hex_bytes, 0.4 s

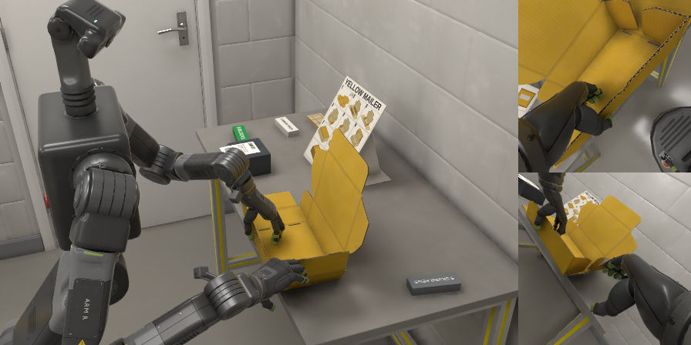R 24 905 1005, 30 89 35, 57 -46 68, 68, tips 15 5 124, 21 88 126, 4 89 125, -12 89 122, -27 90 109. L -35 974 1293, -23 97 -1, -97 -23 0, 47, tips 16 -35 123, 19 -99 125, 2 -96 125, -12 -98 121, -27 -95 107. Base. Camera 1802, -1 51 86, 100 3 0

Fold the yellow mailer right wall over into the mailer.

80491B7E784B95156D49D8008008008008008008008008008008008008008008008008008008008008008748107E280A800800800800800800800800800800800800800800800
